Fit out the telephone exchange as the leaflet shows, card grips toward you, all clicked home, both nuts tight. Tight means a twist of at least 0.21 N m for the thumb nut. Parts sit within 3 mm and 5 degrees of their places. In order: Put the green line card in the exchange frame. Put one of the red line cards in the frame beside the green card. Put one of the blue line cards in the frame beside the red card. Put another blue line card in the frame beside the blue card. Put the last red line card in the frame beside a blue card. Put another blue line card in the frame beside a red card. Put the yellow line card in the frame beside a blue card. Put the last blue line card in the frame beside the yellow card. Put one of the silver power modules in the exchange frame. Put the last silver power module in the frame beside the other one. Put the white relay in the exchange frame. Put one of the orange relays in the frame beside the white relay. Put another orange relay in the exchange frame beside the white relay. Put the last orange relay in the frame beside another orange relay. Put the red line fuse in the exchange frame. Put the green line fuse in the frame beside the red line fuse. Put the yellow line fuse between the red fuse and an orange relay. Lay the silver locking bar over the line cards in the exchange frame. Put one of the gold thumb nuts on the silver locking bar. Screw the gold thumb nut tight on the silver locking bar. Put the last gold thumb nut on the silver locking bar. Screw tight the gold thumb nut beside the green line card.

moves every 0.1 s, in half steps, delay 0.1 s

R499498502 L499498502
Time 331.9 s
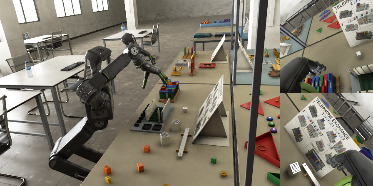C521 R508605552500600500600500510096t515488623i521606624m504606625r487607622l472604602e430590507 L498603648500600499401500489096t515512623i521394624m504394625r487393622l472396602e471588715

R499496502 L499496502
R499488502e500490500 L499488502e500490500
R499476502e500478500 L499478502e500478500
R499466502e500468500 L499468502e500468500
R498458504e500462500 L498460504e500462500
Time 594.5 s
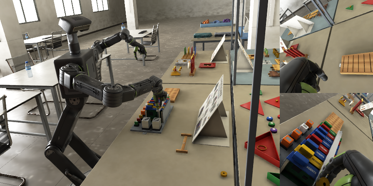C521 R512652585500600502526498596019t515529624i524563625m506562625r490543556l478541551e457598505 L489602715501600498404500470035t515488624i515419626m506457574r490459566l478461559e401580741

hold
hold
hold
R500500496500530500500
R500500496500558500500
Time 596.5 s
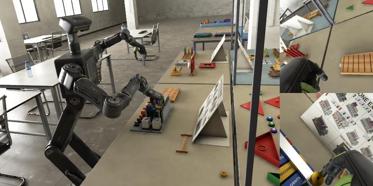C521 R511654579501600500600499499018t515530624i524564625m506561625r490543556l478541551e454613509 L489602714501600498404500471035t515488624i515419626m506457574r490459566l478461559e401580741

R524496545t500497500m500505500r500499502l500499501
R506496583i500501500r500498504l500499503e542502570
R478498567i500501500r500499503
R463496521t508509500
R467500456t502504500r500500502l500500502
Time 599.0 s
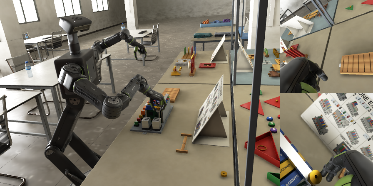C521 R513653579501600500600499500024t515527625i524566625m506566625r490541566l479539559e454613510 L489602714501600499404500471035t515488624i515419626m506457574r490459566l478461559e401580741

R507496586e542502570
R478496567m500501500e524508547
R463498521t509508499e500508506
R469502454t503503499e475500457
R491500414t500501500e462490432
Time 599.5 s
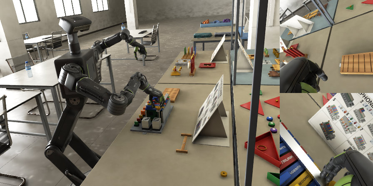C521 R509653589501600500600499500027t516528624i524566625m507573627r490541566l479539559e457614515 L489603716501600498405500470035t515488624i515419626m506457574r490459566l478461559e401580741

R516502426m499492498
R532500475
R529498540m500499500
R509496582
R478496567
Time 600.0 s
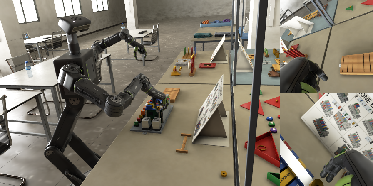C521 R513653589500600500600500500030t509521625i524566625m506566625r490541566l479539559e459614517 L489602714501600498404500471035t515488624i515419626m506457574r490459566l478461559e401580741

R461496525t512509500
R469500456t504504499e477496456
R489498413t501501500e463486428
R514500426e477486456
R532500475t499499500m500496499
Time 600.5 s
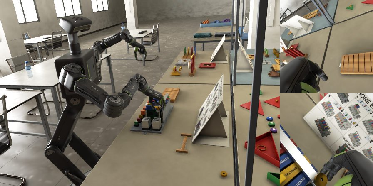C521 R512654579501600500600499500024t516528625i524567625m506566625r490541566l479539559e454613509 L489602714501600498404500471035t515488624i515419626m506457574r490459566l478461559e401580741

R530498543m500499500
R507498586
R477498569
R462496523t511509500
R469500456t503504500e476496455
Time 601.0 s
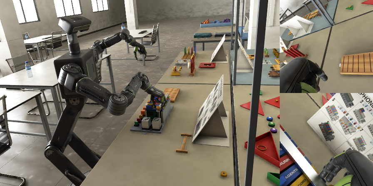C521 R510654591500600500600500500025t515526624i524566625m506566626r490541566l479539559e459615518 L489603715501600498404500470035t515488624i515419626m506457574r490459566l478461559e401580741

R489498413t500501500e464486431
R516500426m499494498e477486456
R532500475m499496498
R529496540
R508498584
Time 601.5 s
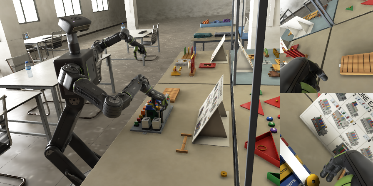C521 R515654582500600500600500500025t511526624i524566625m506566625r490541566l479539559e457613513 L489602714501600499404500471035t515488624i515419626m506457574r490459566l478461559e401580741

R477498569m500501500
R459498524t512510500
R467500456t504504499e476496453
R489498413t500501500
R515500424m499493499
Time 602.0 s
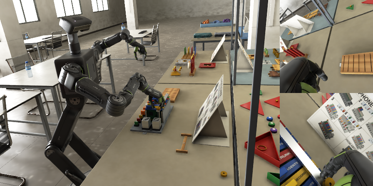C521 R510653584501600500600499500028t516528624i525572626m506570626r490541566l479539559e455613511 L489603715501600498405500470035t515488624i515419626m506457574r490459566l478461559e401580741

R533500473m500495499
R528496542m500499500
R507496586
R479496569
R462496523t510509499e500502504
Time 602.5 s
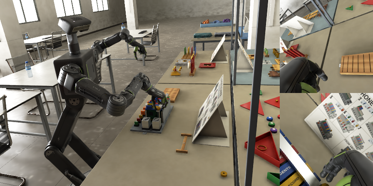C521 R513653591500600500600500500027t513524625i524566625m506566625r490541566l479539559e460614519 L489602715501600498404500470035t515488624i515419626m506457574r490459566l478461559e401580741

R467500454e476494453
R490498411t501501500e462488430
R517500425t499499500m499493498
R532500475
R527498540m500499500
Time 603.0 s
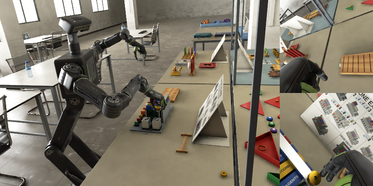C521 R513654579501600500600499500024t515527624i524566625m506566625r490541566l479539559e455612510 L489602714501600499404500471035t515488624i515419626m506457574r490459566l478461559e401580741

R507498575
R488498543
R481498494t510508500
R485500474t506508499
Rt503506500
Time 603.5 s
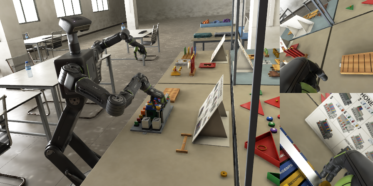C521 R512654586501600500600499500025t516526624i524566625m506566625r490541566l479539559e457614514 L489603715501600498404500470035t515488624i515419626m506457574r490459566l478461559e401580741

hold
Rt500504500
R498498495t499503499
R487498475t498503499
R482498455e478490460
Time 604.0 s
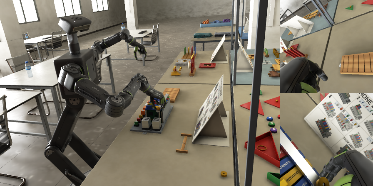C521 R511654582501600500600499500023t517530624i524570626m506566625r490541566l479539559e456614512 L489603715501600498404500470035t515488624i515419626m506457574r490459566l478461559e401580741

R504498465t498501500
R529496493t498498500
R528496547t499497500
R506496583
R476496568
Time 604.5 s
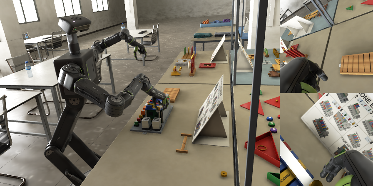C521 R514654587500600500600500499032t504520624i524566625m506566625r490541566l479539559e459613517 L489602714501600498404500471035t515488624i515419626m506457574r490459566l478461559e401580741

R459496526t513509500
R466500457t504504500e476496455
R489500413t500501500e463484428
R517502425
R533502473m500495498
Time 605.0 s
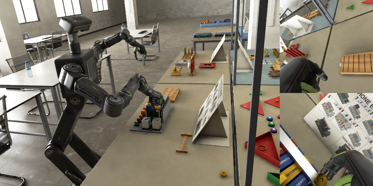C521 R511654580501600500600499500025t515528624i524568626m506567626r490541566l479539559e454613509 L489602715501600498404500470035t515488624i515419626m506457574r490459566l478461559e401580741

R529496540m500499500
R508496584
R477498569
R460496527t512509500
R467500456t504504500e476496455
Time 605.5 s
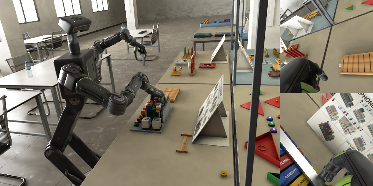C521 R510653591500600500600500500025t515527624i524566625m506566626r490541566l479539559e459615518 L489603715501600498404500470035t515488624i515419626m506457574r490459566l478461559e401580741

R489498413t501501500e462486430
R515502424e476486453
R534502466m499493498
R526496535m500499499
R507496575
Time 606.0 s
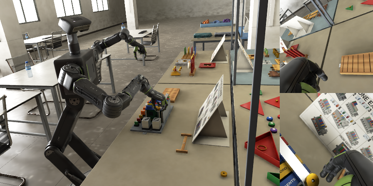C521 R514653582500600500600500500024t514527624i524566625m506565625r490541566l479539559e457613513 L489602714501600499404500471035t515488624i515419626m506457574r490459566l478461559e401580741

R488500543
R480498500t511506500
R486500477t506507499
hold
hold
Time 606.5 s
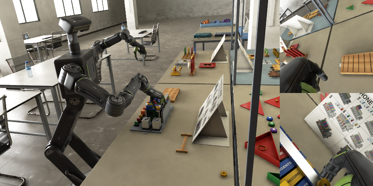C521 R512654585501600500600499500024t518527624i524566625m506566625r490541566l479539559e457614514 L489602715501600498404500470035t515488624i515419626m506457574r490459566l478461559e401580741

Rt499503499
Rt497500500i500495500m500496500
Rt497499500
Ri500499500m500499500
R497500497t500517496i499494498m500495498r500500499l500500499
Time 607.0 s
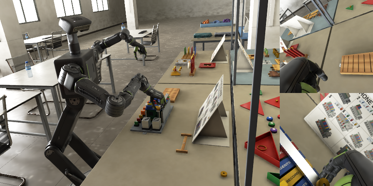C521 R512654585501600500600499500023t517526624i524564626m506564625r490541566l479539559e457614514 L489602715501600498404500470035t515488624i515419626m506457574r490459566l478461559e401580741

R497500497500504500500t502533488i498486495m499488494r500500497l500500497
R497498497500528500500t504543479i497480492m499481491
R499498497500554500500i497479491r500500497l501500497e520510545
R501498498500576500500t504541479i496478491m499479490r500500497
R502498496500590500500r500500497l501501498
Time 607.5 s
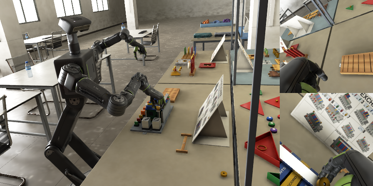C521 R511654586500600500594500465017t513531624i526562625m505563625r490540562l479540556e460616523 L489602715501600498404500470035t515488624i515419626m506457574r490459566l478461559e401580741

R502498496500588500500t509540479r500500497l500500498e527504579
R500498496500582500500t514540479r500500497l500500498e543446557
R498498495499580502500t516539480i495483493l500500498e553402549
R497498492497584501500t518538481r500501498l500501498e546402556
R497496492498568499500t518537482m501480491e528432547
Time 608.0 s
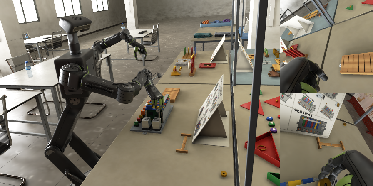C521 R512654586500600500541500409015t507532623i526559624m504563625r490541558l479540552e471602539 L489602715501600498404500470035t515488624i515419626m506457574r490459566l478461559e401580741

R496496494500534500500t520536482i494484493m501481491r499501498l500501499
Rt521535483i494482492m502487493r499501499
Rt520534484m502491495l500501499
Rt520533485m502492496r500502499
Rt511518495i497490497m500495498r500501500
